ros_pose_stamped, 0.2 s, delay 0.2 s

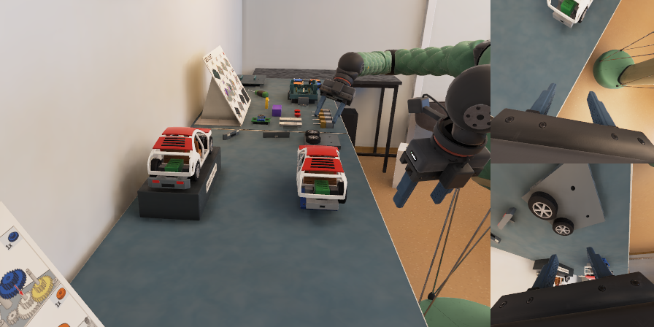R 587 -68 956, 27 60 -75, -96 13 -24, 54. L 337 632 1025, 22 -38 -90, -87 -50 0, 60. Camera 418 1312 1336, 29 -88 -38, -95 -32 1
right_pose: {position: {x: 0.5873, y: -0.0676, z: 0.9564}, orientation: {x: -0.646, y: 0.677, z: 0.133, w: 0.327}}
right_gripper: {position: 0.0541}
left_pose: {position: {x: 0.3371, y: 0.6316, z: 1.0252}, orientation: {x: 0.844, y: -0.487, z: 0.194, w: 0.114}}
left_gripper: {position: 0.0596}

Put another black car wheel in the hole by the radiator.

right_pose: {position: {x: 0.6024, y: -0.0971, z: 0.9582}, orientation: {x: -0.569, y: 0.731, z: 0.208, w: 0.313}}
right_gripper: {position: 0.0571}
left_pose: {position: {x: 0.3372, y: 0.6316, z: 1.0254}, orientation: {x: 0.844, y: -0.487, z: 0.194, w: 0.114}}
